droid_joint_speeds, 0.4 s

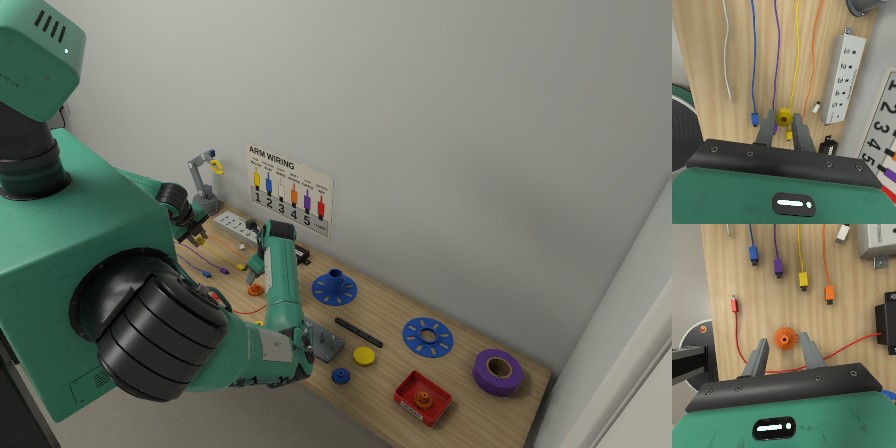R joints 35 -8 -53 68 -138 79 -50, 528 194 65, -8 41 -91, 98 19 0, 46. L joints 29 70 -63 119 -146 66 149, 479 400 109, 38 14 -92, 93 -1 38, 25. Torso joints 791. Base. Camera -59 -610 970, 61 53 -59, 68 -73 5

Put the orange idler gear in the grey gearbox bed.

[-0.03, -0.02, -0.04, -0.13, -0.01, -0.13, -0.06, 0.58, 0.00, 0.00, 0.00, 0.00, 0.00, 0.00, 0.00, 0.89, 0.000, 0.000, 0.000, 0.000]
